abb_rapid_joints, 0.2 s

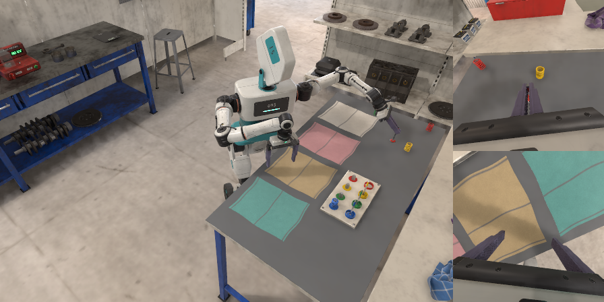R joints 94 19 -73 93 -85 108 -104, 437 -52 921, 0 0 -100, 0 -100 0, 128. L joints 82 110 -76 111 60 -65 53, 391 678 917, 50 50 -71, 71 -71 0, 6. Torso joints 230. Base. Camera 1481 -597 2052, -72 18 -67, 26 97 -2
T_ROB_R: MoveAbsJ [94.4,18.7,-72.6,92.9,-84.6,108.5,-104.2], vmax, fine, tool0;
T_ROB_R: g_MoveTo 128.0;
T_ROB_L: MoveAbsJ [82.0,110.3,-76.0,111.5,60.3,-65.0,53.2], vmax, fine, tool0;
T_ROB_L: g_MoveTo 5.6;
Set_torso [230.0];
Set_base [0.0,0.0,0.0];

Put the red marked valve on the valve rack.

T_ROB_L: MoveAbsJ [82.3,110.0,-74.2,111.2,61.4,-66.7,52.1], vmax, fine, tool0;
T_ROB_L: g_MoveTo 2.9;
